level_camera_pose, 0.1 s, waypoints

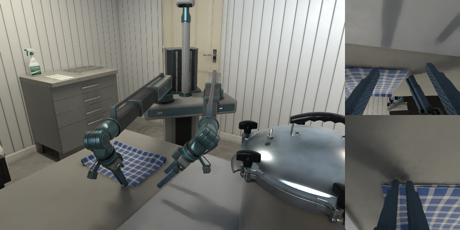R -196 575 795, 23 92 31, -80 0 60, 12. L -36 538 772, -62 77 16, -25 0 -97, 80. Camera 597, 0 35 94, 100 1 0
R451644449523592531420500560012 L491635443438577516475500403080

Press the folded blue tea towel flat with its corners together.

R451646449 L491637443438577516473499404080
